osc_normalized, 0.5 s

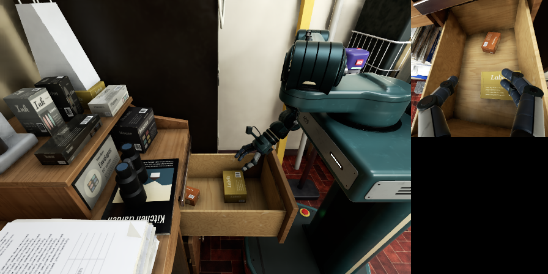R 296 -123 202, 72 24 -65, 11 -96 -24, 66, tips 0 -41 122, 10 40 123, -10 40 123. Camera 401 395 709, 4 -80 -60, -100 -2 -3

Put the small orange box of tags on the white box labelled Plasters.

[0.552, 0.067, -0.370, -0.170, -0.030, -0.154, -0.25, 0.000, 0.000, 0.000, 0.000, 0.000, 0.000, 0.000, 0.000, 0.000]
